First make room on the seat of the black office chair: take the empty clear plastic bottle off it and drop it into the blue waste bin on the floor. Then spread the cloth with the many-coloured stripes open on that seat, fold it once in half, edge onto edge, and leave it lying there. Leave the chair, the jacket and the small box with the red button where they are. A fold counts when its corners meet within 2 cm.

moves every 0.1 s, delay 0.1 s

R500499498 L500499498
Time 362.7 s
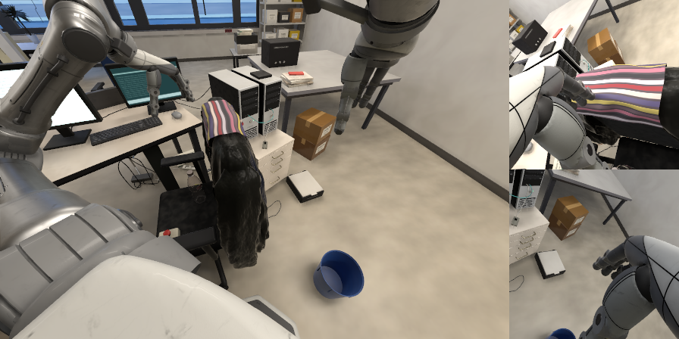C546 R540542333500600500553500585104t509490633i525612635m507613635r489613631e605498272 L437559376500600500447500415104t509510633i525388635m507387635r489387631e365562316

L499505500t500499500i500501500r500503500
L496514503t500492502i500504501m500502500r500506500
L493523506t500498500i500501500r500501500
L491531510t501497500i500504500m500505500r500502500
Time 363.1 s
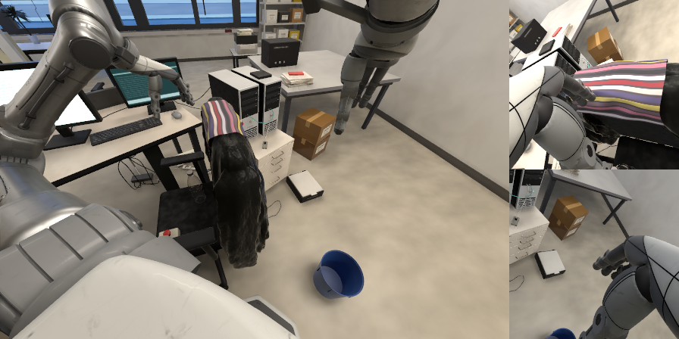C546 R540542333500600500553500585104t509490633i525612635m507613635r489613631e604498272 L436562377500600500447500415103t509507634i525390635m506388635r489390631e364564315

L489538512t500497499i500505500m500505500r500505500
L487542514t501496500i500505500m500505500r500505500
L486543516t501495500i500505500m500505500r500505500
L485543517i500504500m500505500r500504500
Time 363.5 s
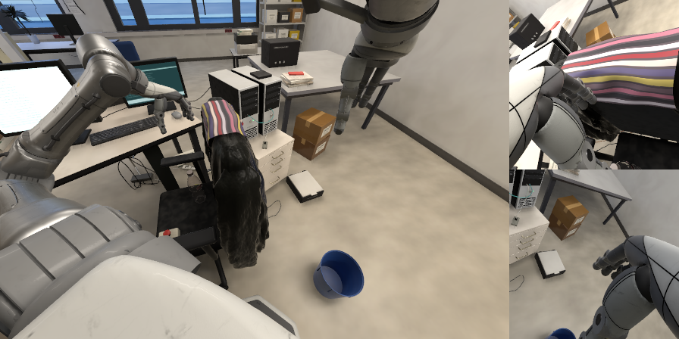C546 R540542333500600500553500585104t509490633i525612635m507613635r489613631e604498272 L430581383500600499447499415091t510502634i525396635m506395635r489395631e364575310

L485543517t501495500i500505500m500505500r500505500
L485543518t500498500i500501500m500501500r500504500
L485543518t500489500i500505500m500503500r500505500
L485543518t500498500i500501500m500502500r500501500
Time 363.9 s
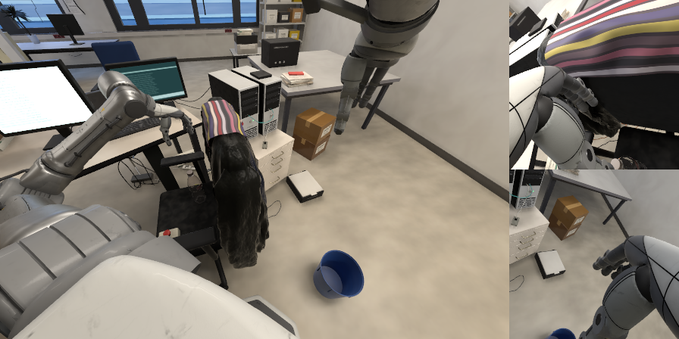C546 R540542333500600500553500585104t509490633i525612635m507613635r489613631e605498272 L424601392500600499447499415081t511497634i525401635m506399635r489401631e365585306

L485543519t500497500i500504500m500505500r500504500
L486543519t500498500i500505500m500505500r500505500
L486544518t501496500m500505500r500505500
L486543518t501496500i500505500m500505500r500505500
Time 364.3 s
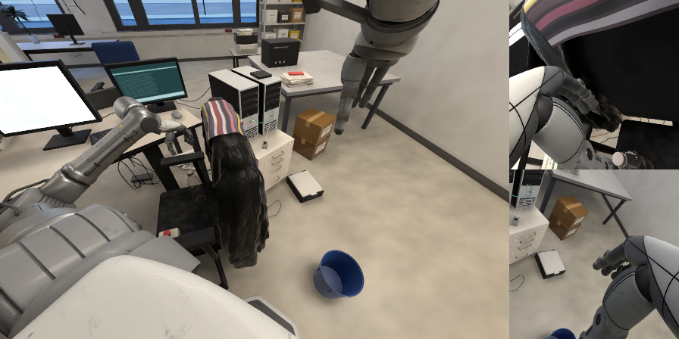C546 R540542333500600500553500585104t509490633i525612635m507613635r489613631e605498272 L418618400500600499447499415071t512492634i525406635m506404635r489405631e367593304

L487544517t501496500i500505500m500505500r500505500
L488544516t501496500i500505500m500505500r500504500
L490541513i500502500m500501500
L492538510502499500500t501488499i500506499m500503499
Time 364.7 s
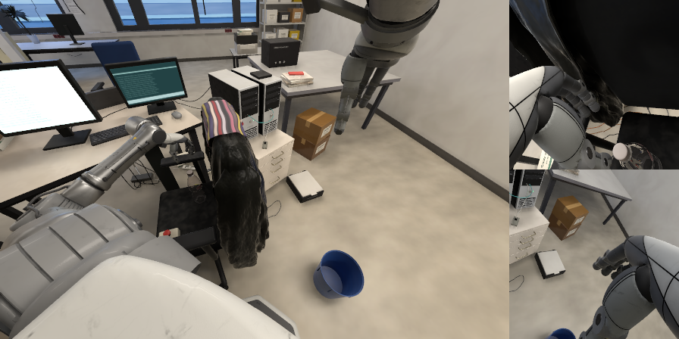C546 R540542333500600500553500585104t509490633i525612635m507613635r489613631e605498272 L411640408500600499447499416059t513486634i525413635m506411635r489412631e371600305

R501499498 L496531506t500499500i500501500m500502500
L498523503t500496500i500503500m500503500
L499513501t499505500i500498500m500501500
Li500498500
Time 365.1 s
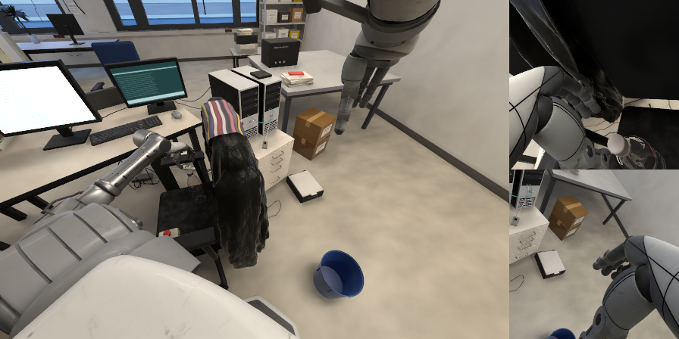C546 R540542332500600500553500585104t509490633i525612635m507613635r489613631e605498272 L410653411500600500447500415051t513481634i525416635m506413635r489412631e375606305

hold
hold
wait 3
L501497498
hold
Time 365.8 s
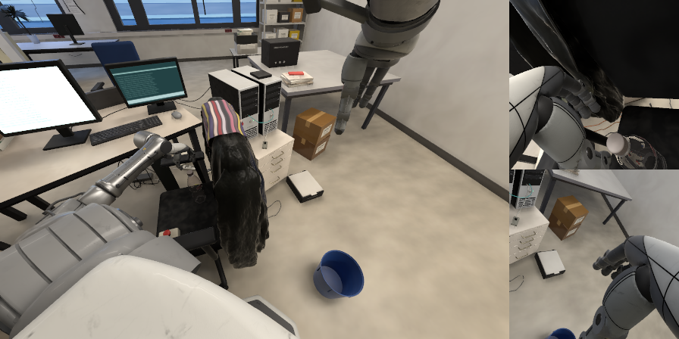C546 R540542333500600500553500585104t509490633i525612635m507613635r489613631e605498272 L410654411500600500447500415056t513485634i525413635m506414635r489412631e376606305

hold
L500500499
L500507499
L500515498
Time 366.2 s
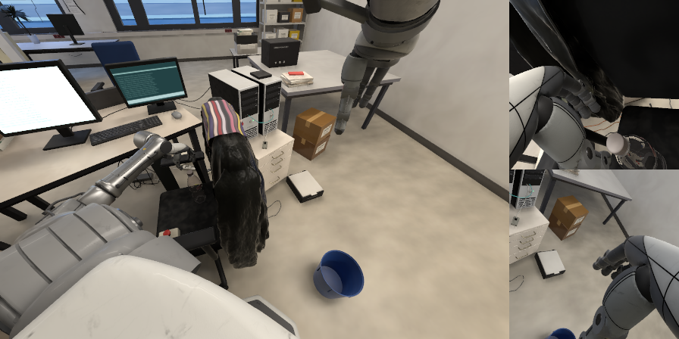C546 R540542333500600500553500585104t509490633i525612635m507613635r489613631e605498272 L410654411500600500447500415056t513485634i525413635m506414635r489412631e376606305

L500520498
L500522499t500498500i500502500m500501500r500502500
L499523499t500499500i500501500r500505500
L500522498t500493500i500503500r500506500
